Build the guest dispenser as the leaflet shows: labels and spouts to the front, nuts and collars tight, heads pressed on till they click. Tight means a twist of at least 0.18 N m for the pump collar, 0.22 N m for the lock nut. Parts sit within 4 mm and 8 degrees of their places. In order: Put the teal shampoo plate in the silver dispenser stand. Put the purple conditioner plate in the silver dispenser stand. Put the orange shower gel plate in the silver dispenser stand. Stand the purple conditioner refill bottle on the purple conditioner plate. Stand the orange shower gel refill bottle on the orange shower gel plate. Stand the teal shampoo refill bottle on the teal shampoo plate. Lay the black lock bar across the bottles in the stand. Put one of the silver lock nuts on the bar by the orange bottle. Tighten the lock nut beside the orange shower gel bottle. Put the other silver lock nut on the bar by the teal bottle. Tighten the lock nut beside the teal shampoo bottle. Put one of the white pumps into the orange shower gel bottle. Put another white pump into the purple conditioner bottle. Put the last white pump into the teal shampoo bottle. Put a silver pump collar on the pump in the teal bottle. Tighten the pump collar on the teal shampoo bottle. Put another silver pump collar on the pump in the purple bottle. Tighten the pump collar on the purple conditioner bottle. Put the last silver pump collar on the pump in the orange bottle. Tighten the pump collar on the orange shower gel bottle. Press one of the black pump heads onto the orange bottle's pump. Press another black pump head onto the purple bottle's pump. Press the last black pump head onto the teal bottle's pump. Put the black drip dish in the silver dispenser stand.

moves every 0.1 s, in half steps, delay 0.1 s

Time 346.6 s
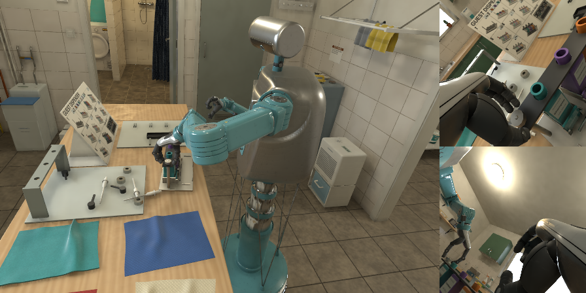C530 R493635565449537423479407469022t517521606i517572608m506544574e584655586 L459650471500600500599500485036t515479624i524428625m507427625e496585396

L500500500498406499500e439502585
L502502501498406499500e448504584
L503502500497408497500e455488585
L503502500497424497500e465470573
L500500500497444500500e477464556
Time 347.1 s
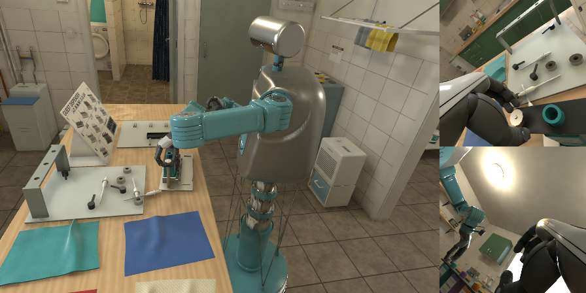C530 R493635565449537423479407469022t517521606i517572608m506544574e584655586 L459650471500600501576499565036t515479624i524428625m507427625e482585416

L498498499497468500500e489476532
L500498500498488499500
hold
hold
L500500500500500500500
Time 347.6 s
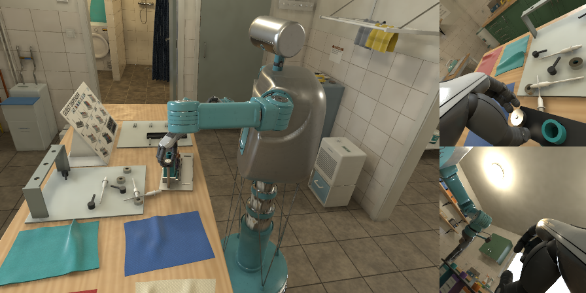C530 R493635565449537423479407469022t517521606i517572608m506544574e584654586 L459650471500600500556500583036t515479624i524428625m507427625e479580424

L500500500
Lt500495500i500504500m500505500
hold
Lt500495500i500504500m500505500
Lt500496500i500504500m500505500
Lt500496500i500504500m500505500
Lt500496500i500504500m500505500
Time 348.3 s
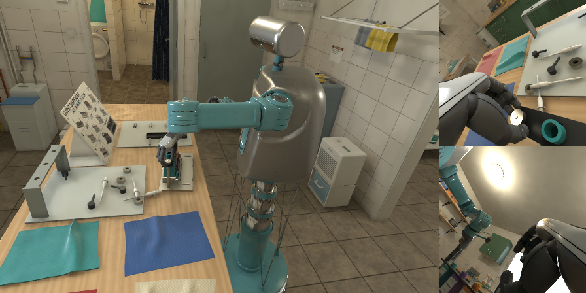C530 R493635565449537423479407469022t517521606i517572608m506544574e584654586 L459650471500600500556500583026t516474624i524432625m507433625e479580424

Lt500496500i500504500m500505500
Lt500501500i500505500m499500500
Lt500493498i499503499m500503498
Lt501484495i499506498m500507497
Lt501482494i499507497
Lt501485496
Lt501485496m499507498
Lm499508497
L498500499500512500500
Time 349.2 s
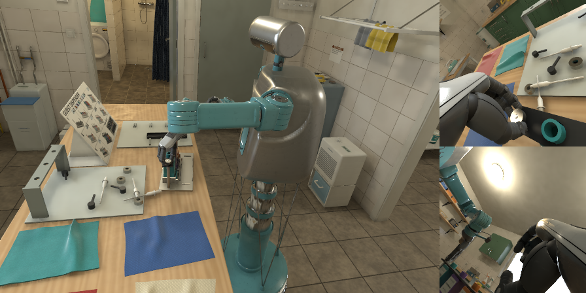C530 R493635565449537423479407469022t517521606i517572608m506544574e584654586 L459650471500600500556500583017t515469624i524436625m507438625e479580424

L498500499500526500500
L498500499500544500500
L498500499500558500500
L498500499500564500500t501483494i498507498e521482453
L497500500500564500500t501482494i498508498e525482448
